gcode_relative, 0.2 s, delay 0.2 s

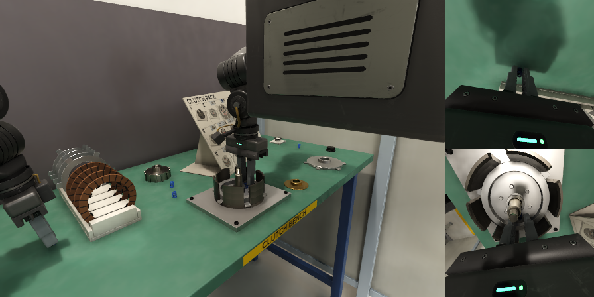R 375 -66 52, 0 0 -100, 100 7 0, 19. L 493 386 28, 1 -20 -98, 100 6 0, 12. Base. Camera -59 368 328, 74 -60 -29, -64 -77 -4

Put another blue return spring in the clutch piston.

T1 G91 G1 X1.7 Y-6.8 Z16.2 A0.1 B0.0 C-5.6 S24.7
T2 G91 G1 X-5.7 Y-3.8 Z44.3 A0.0 B0.1 C-1.7 S0.4
